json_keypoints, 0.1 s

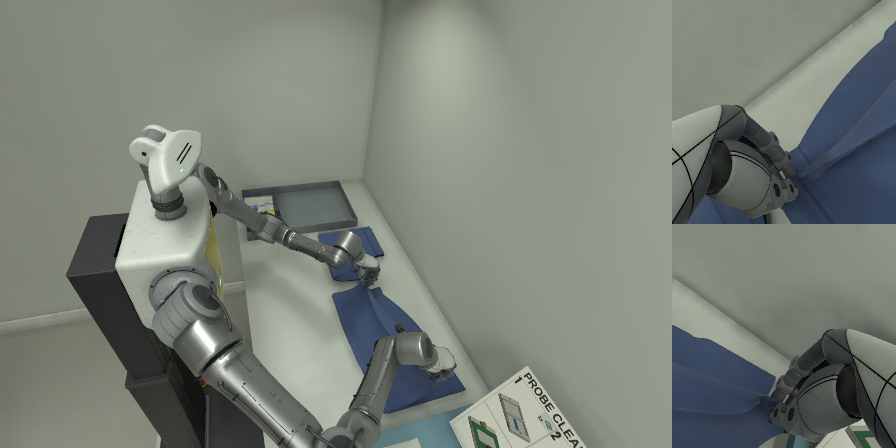R 698 -290 158, 0 0 -100, 100 3 0, 0, tips 18 47 134, 24 64 135, 6 64 136, -12 58 132. L 636 132 89, -11 0 -99, -99 -2 11, 0, tips 18 -48 134, 25 -64 135, 7 -62 135, -11 -59 131. Base. Camera 232 -708 1159, 23 73 -65, 97 -25 6
{"right": {"points": [697.9, -290.7, 277.6, 687.9, -290.7, 157.6, 708.2, -290.0, 157.6], "thumb": [18.0, 47.1, 133.8], "index": [24.0, 63.7, 134.7], "middle": [5.8, 63.5, 135.6], "ring": [-11.7, 58.4, 131.7]}, "left": {"points": [649.2, 132.1, 208.0, 625.6, 131.8, 89.9, 645.5, 132.3, 87.6], "thumb": [18.1, -47.8, 133.6], "index": [24.6, -64.2, 135.1], "middle": [6.9, -61.6, 134.7], "ring": [-11.0, -58.7, 131.2]}, "base": [0.0, 0.0, 0.000]}

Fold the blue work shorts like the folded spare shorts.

{"right": {"points": [721.7, -289.5, 256.3, 712.7, -289.7, 136.2, 732.7, -289.1, 136.3], "thumb": [20.7, 71.9, 122.4], "index": [23.1, 51.6, 130.2], "middle": [5.7, 54.9, 132.1], "ring": [-11.6, 58.5, 131.7]}, "left": {"points": [665.8, 133.4, 198.7, 639.3, 132.3, 81.2, 659.1, 132.8, 78.5], "thumb": [20.0, -70.0, 122.7], "index": [22.7, -50.8, 130.0], "middle": [6.0, -55.9, 132.6], "ring": [-11.0, -58.7, 131.3]}, "base": [-0.1, 0.0, 0.000]}
